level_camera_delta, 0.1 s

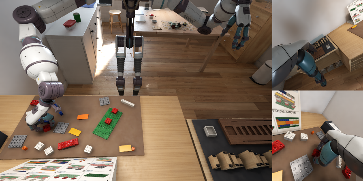R -461 712 341, 0 100 0, -85 0 -52, 19, tips 21 30 153, 22 86 154, 9 54 93. L 552 337 721, 0 100 0, -6 0 100, 119, tips 21 13 152, 30 -130 154, 6 -130 154. Base. Camera 748, 4 74 67, 100 -6 0

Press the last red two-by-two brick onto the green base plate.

R500504500500500500500t500500500i500501500m500500500 L500500500 B500500500
